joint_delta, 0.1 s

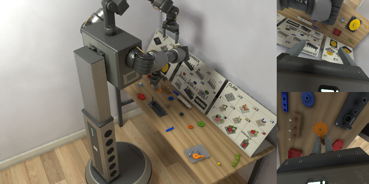R joints 75 -3 -119 88 -61 -15 69, 411 -9 77, 1 0 -100, -93 -38 -1, 13. L joints 132 -10 -133 83 -43 46 -172, 538 -12 460, 0 0 -100, 0 100 0, 110. Torso joints 864. Base. Camera -776 -1215 1449, 49 59 -64, 75 -66 -2

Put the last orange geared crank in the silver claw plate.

R512578520612470468610487 L500499500499500501500500 B500500500
